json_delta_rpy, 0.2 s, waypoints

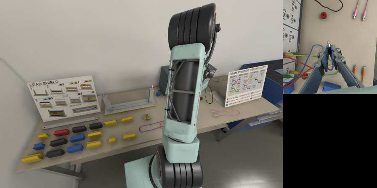R 408 -404 158, 12 -36 -93, -95 -30 0, 10. Base. Head -14 46. Camera -2 115 707, 68 -17 -72, -25 -97 0

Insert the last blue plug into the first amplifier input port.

{"arm": {"position": {"x": 16.0, "y": 6.2, "z": 11.0}, "rotation": {"roll": 0.0, "pitch": 0.0, "yaw": 15.5}, "grip": 0.00}, "head": {"pan": 0.0, "tilt": -0.1}}
